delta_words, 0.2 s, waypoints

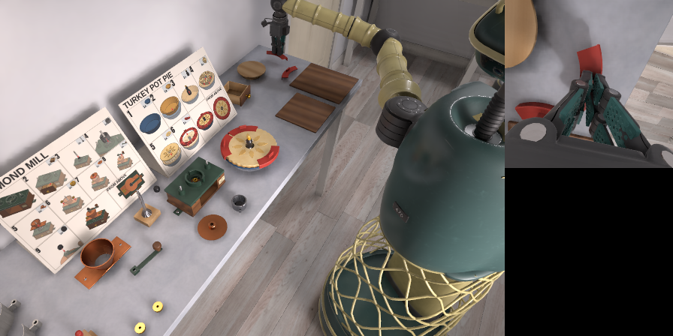R 122 898 1543, 0 100 0, 55 0 83, 4. Base. Camera 1822, 0 75 66, 100 0 0

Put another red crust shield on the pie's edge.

R right 1 up 23 near 6 tipaway 0 close 4 B500500500
